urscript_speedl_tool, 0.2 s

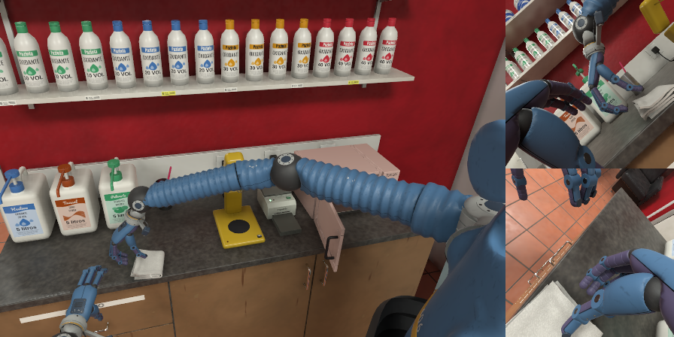R -388 902 933, 21 98 5, -95 21 -22, 50, tips 15 9 144, 23 74 142, 6 74 142, -11 74 137. L -442 895 766, -4 65 76, 4 76 -65, 116, tips 15 27 139, 23 -111 142, 6 -111 142, -10 -112 137. Camera 1821, 1 50 87, 100 -3 0

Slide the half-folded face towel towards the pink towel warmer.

speedl(in_tool([-0.041, -0.012, 0.002, 0.05, 0.03, 0.09]), a=5) # right
rq_move(147) # right
set_thumb([0.000, 0.000, 0.000]) # right
set_index([0.000, 0.000, 0.000]) # right
set_middle([0.000, 0.000, 0.000]) # right
set_ring([0.000, 0.000, 0.000]) # right
speedl(in_tool([0.001, -0.001, 0.001, 0.00, 0.00, 0.00]), a=5) # left
rq_move(0) # left
set_thumb([0.000, 0.000, 0.000]) # left
set_index([0.000, 0.000, 0.000]) # left
set_middle([0.000, 0.000, 0.000]) # left
set_ring([0.000, 0.000, 0.000]) # left
